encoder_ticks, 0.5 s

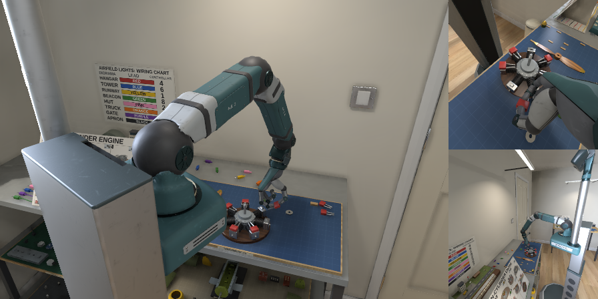R joints -7 72 74 56 -107, 534 21 81, -7 -59 -81, -53 71 -47, 8, tips 17 31 107, 18 61 108, 7 45 63. Torso joints 839. Base. Camera -278 -458 794, 66 59 -47, 66 -75 -1
1969,2870,2886,2685,833,8,17,31,107,18,61,108,7,45,63,839,0,0,2048

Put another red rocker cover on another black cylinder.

1912,2970,2714,2963,398,0,17,33,104,19,54,105,7,45,63,838,0,0,2048
